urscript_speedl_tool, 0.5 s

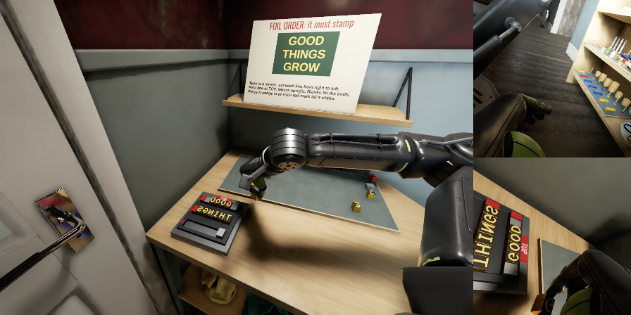R 55 360 410, 16 98 13, -63 0 77, 10, tips 15 28 124, 16 62 126, 6 45 63, -10 43 56, -22 42 51. L -307 897 -331, -18 56 -81, -96 7 26, 96, tips 15 12 123, 21 -106 124, 4 -106 125, -13 -107 122, -28 -104 102. Base. Head -26 31. Camera 1299, 0 51 86, 100 0 0

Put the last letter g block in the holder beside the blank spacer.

speedl(in_tool([0.050, 0.002, -0.013, -0.15, -0.01, -0.69]), a=5) # right
rq_move(255) # right
set_thumb([0.000, 0.000, 0.000]) # right
set_index([0.000, 0.000, 0.000]) # right
set_middle([0.000, 0.000, 0.000]) # right
set_ring([0.000, 0.000, 0.000]) # right
set_little([0.000, 0.000, 0.000]) # right
speedl(in_tool([0.000, 0.000, 0.000, 0.00, 0.00, 0.00]), a=5) # left
rq_move(0) # left
set_thumb([0.000, 0.000, 0.000]) # left
set_index([0.000, 0.000, 0.000]) # left
set_middle([0.000, 0.000, 0.000]) # left
set_ring([0.000, 0.000, 0.000]) # left
set_little([0.000, 0.000, 0.000]) # left
set_base([0.000, 0.000, 0.000])
set_head([0.00, 0.00])
